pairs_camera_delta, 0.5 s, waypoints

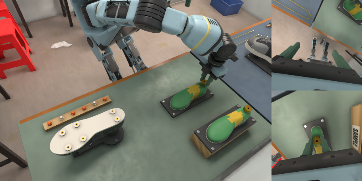R 323 -43 873, -5 61 79, 44 72 -53, 25. L 275 -422 871, -5 61 79, -70 54 -47, 110. Base. Camera 738, 5 -61 -79

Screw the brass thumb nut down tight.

R: position x=-2 y=+0 z=+1 rotation rx=+0.0 ry=-0.3 rz=+0.4 grip=+11 | L: position x=-1 y=+0 z=+0 | base forward=+0 left=+0 turn_left=+0.0
